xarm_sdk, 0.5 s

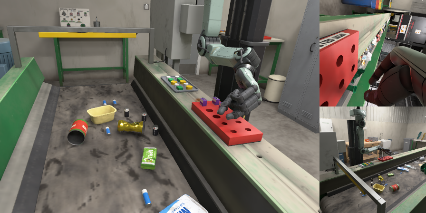R 275 505 288, 85 17 -49, -16 98 6, 6, tips 19 39 149, 21 74 150, 8 53 90, -14 49 80. Base. Camera 681 1051 590, -30 -86 -41, -95 30 5
arm.set_servo_cartesian([275.3, 504.9, 287.6, 173.2, 60.3, -176.5])
arm.set_gripper_position(43)
arm.move_thumb(19.1, 38.5, 149.1)
arm.move_index(21.0, 73.8, 150.2)
arm.move_middle(8.2, 53.0, 89.7)
arm.move_ring(-13.6, 48.6, 79.9)
base.move(0.0, 0.0, 0.0)

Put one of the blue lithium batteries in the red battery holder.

arm.set_servo_cartesian([330.1, 450.1, 267.5, 169.9, 47.0, -190.7])
arm.set_gripper_position(74)
arm.move_thumb(20.0, 36.5, 149.1)
arm.move_index(20.7, 76.7, 150.2)
arm.move_ring(-13.6, 48.7, 79.2)
